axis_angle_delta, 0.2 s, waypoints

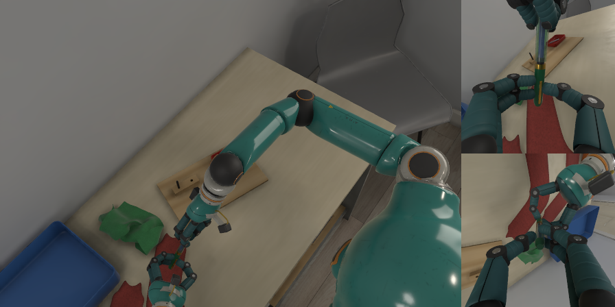R 515 112 965, 23 49 -84, 26 80 54, 3, tips 0 -11 145, 12 9 147, -12 8 145. L 539 153 891, 41 -85 -34, -88 -27 -40, 7, tips 0 14 129, 12 -11 130, -12 -11 130. Base. Camera 182 417 2010, 29 -46 -84, -88 -48 -4

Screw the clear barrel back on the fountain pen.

right position: -0.1 0.1 -0.1; rotation: 0.23 0.49 -0.84 23.2; gripper: 0.0; thumb: 0.0 0.4 -0.2; index: 0.0 -0.7 -0.3; middle: 0.0 0.1 0.0
left position: 0.0 0.0 0.0; rotation: 0.09 0.46 -0.88 0.1; gripper: 0.0; thumb: 0.0 -1.2 -0.8; index: 0.0 1.0 -0.6; middle: 0.0 1.0 -0.5
base: 0.0 0.0 0.0
